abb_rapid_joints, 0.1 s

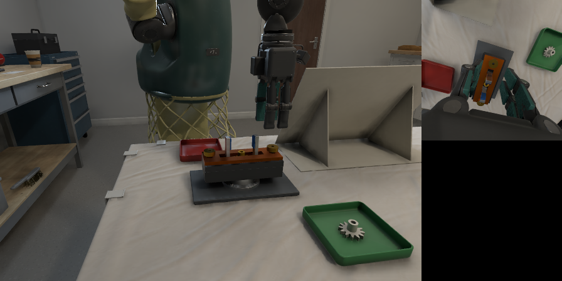R joints 135 19 24 107 -45 -44 154, 720 -159 170, 0 0 -100, 92 -38 0, 47. Torso joints 592. Base. Camera 1127 -552 334, -80 47 -37, 51 86 -1
MoveAbsJ [135.4,18.6,24.0,107.1,-45.4,-43.7,154.5], vmax, fine, tool0;
g_MoveTo 47.4;
Set_torso [592.2];
Set_base [0.0,0.0,0.0];

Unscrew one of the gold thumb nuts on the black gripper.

MoveAbsJ [134.7,18.1,24.0,106.7,-45.4,-43.1,154.6], vmax, fine, tool0;
g_MoveTo 42.4;
Set_base [0.2,0.0,0.0];
